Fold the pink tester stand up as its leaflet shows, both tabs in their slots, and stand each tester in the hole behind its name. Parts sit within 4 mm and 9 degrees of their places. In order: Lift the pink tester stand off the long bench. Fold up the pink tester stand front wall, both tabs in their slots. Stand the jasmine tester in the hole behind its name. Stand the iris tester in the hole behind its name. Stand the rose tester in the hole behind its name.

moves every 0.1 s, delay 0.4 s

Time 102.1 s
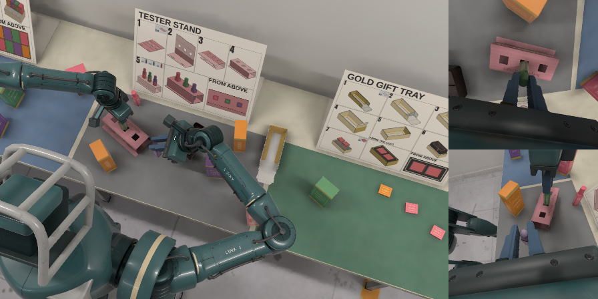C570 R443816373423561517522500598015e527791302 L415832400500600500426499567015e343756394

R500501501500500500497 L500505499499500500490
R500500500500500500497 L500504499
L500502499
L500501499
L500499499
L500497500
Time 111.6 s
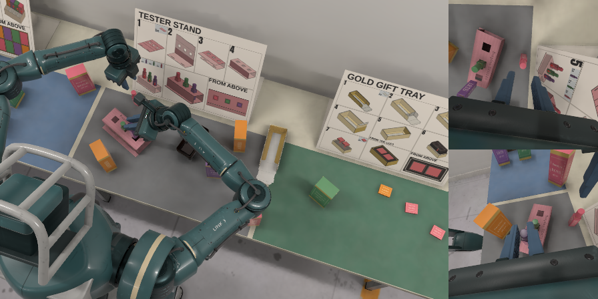C570 R422822392425564518525502597014e512793326 L421824428500600499551501586031e354761395

hold
R500501500
R500503500500501499500
R500505500
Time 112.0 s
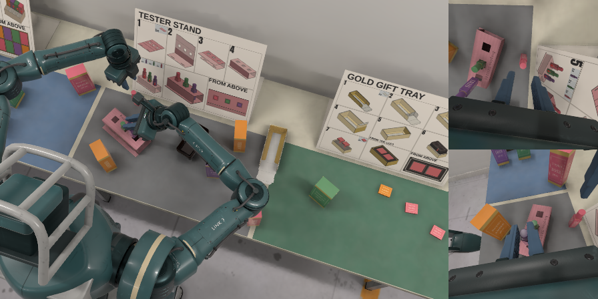C570 R421823393425564518525502597014e512793326 L421824428500600500551500586031e354761395

R500505500500502499500
R500506500500502499500
R500505499500502499500
R500505499
R500504500500501499500
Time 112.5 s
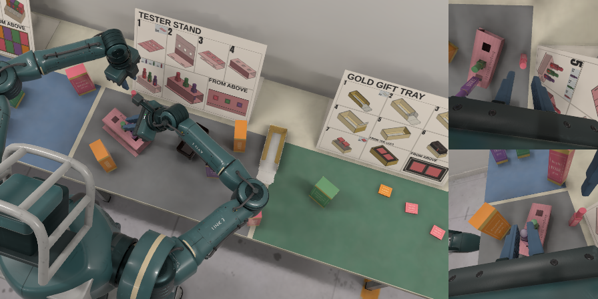C570 R421825393426565519526502597014e512793326 L421824428500600500551500586031e354760395

hold
hold
hold
R500501500
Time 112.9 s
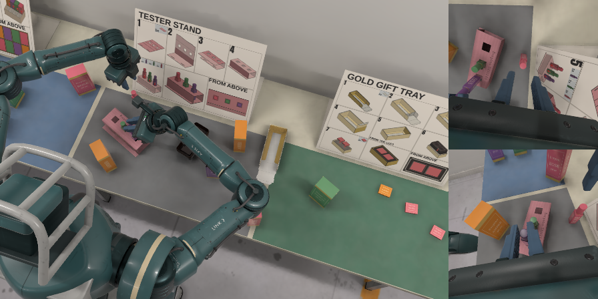C570 R421827392428566521528501596014e512794326 L421824428500600500551500586031e354760395

R501502500
R501503500
R500503500
R500503500
R500503500
R500503500
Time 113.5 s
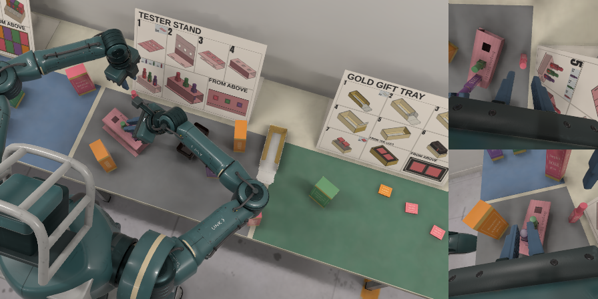C570 R421828393428566521529501596014e512794326 L421824428500600500551500586031e354760395

R500502500
R500501500
hold
hold
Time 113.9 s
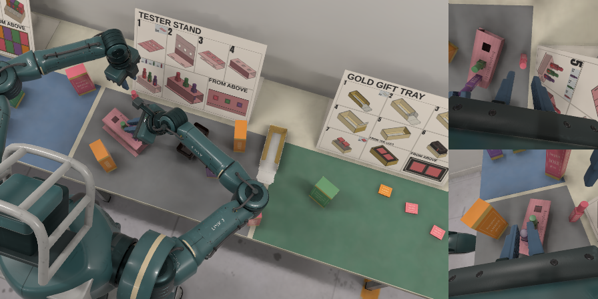C570 R421829393428566521529501596014e512795326 L421824428500600500551500586031e354760395

R501504500
R501507500
R501510500
R500510500
R500511499
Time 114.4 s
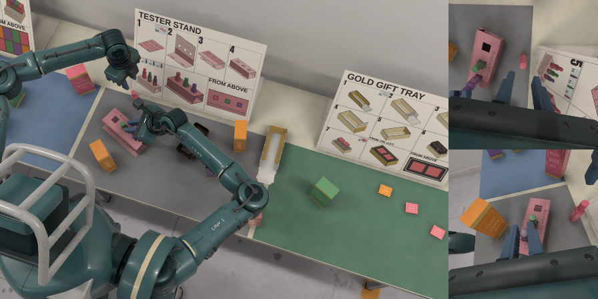C570 R421830393428566521529501596014e512795326 L421824428500600500551500586031e354760395

R500510499
R500509500
R500508501
R499506500
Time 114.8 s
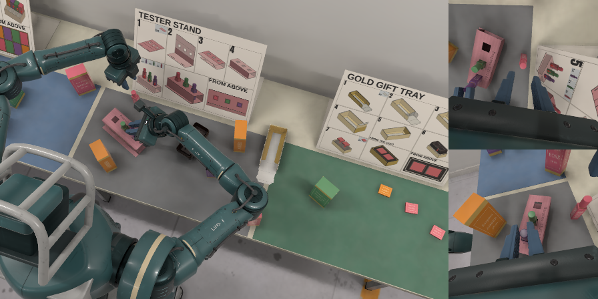C570 R421834393428566521529501596014e511797325 L421824428500600500551500586031e354760395

R499504500
R500503500
hold
R501502500
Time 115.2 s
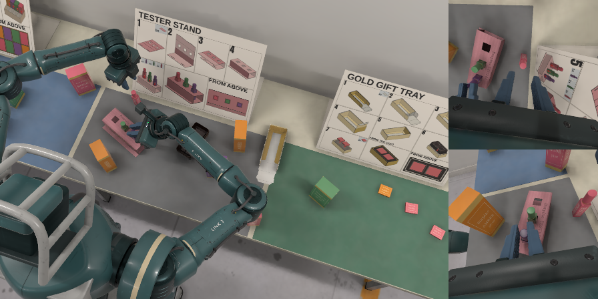C570 R421838393428566521529501596014e511799325 L421824428500600500551500586031e354760395

hold
hold
R500501500499500500514
R500500500
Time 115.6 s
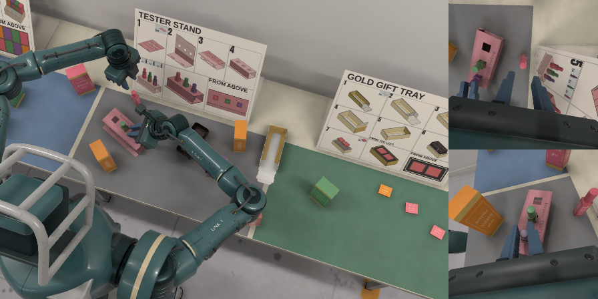C570 R421839392428566521529501596014e510800324 L421824428500600500551500586031e354760395

hold
hold
hold
hold
hold
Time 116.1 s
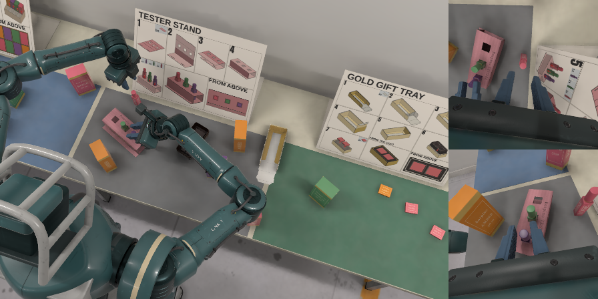C570 R421839392428566520529502596028e510800324 L421824428500600499551500586031e354761395

hold
R501497500 L500502500
R502494499 L500504500
R504490498 L500506499500499500500
R506486497 L500508499
R510482495 L500511500
R513478493 L500513500
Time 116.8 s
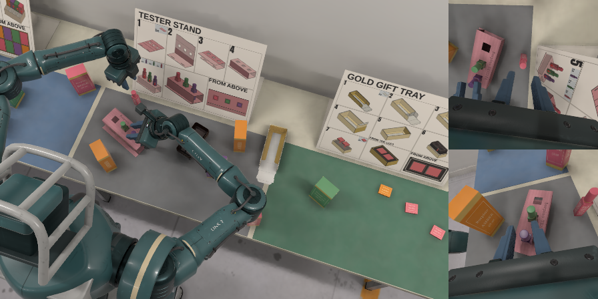C570 R421838392428566520529502596028e511799324 L421824428500600500551500586031e354761395

R516477491 L501513499
R518478490 L501512499
R520478490 L501513500500499500500
R521480488 L501512500
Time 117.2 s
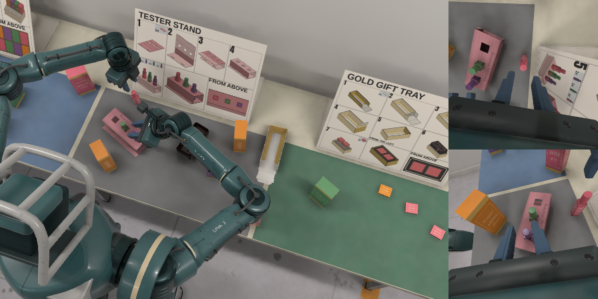C570 R424832391428566520529502596028e513797323 L421828427500600499550500586031e354762395

R521482487 L500510500e502501500
R521483487 L500509499
R519484488500500500500 L500506499
R518487489 L500506499
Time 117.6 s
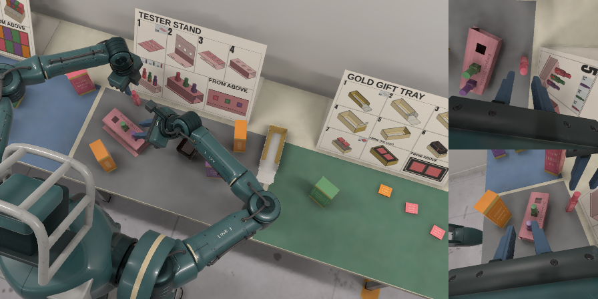C570 R432822387428566521529502596028e519792317 L421833427500600499550500587031e355766395

R516491492
R512494494
R508496496
R505498498e503495496
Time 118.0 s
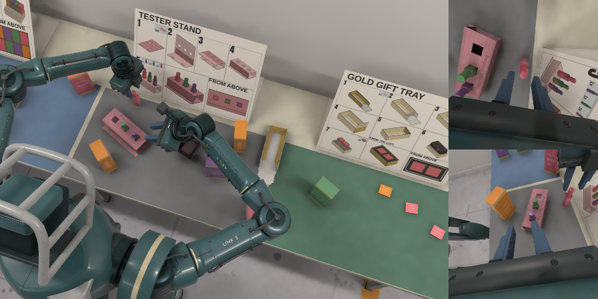C570 R441815381428566521529502596028e525788309 L422837427500600500550500587031e355766395

R503499499
hold
R500500500
hold
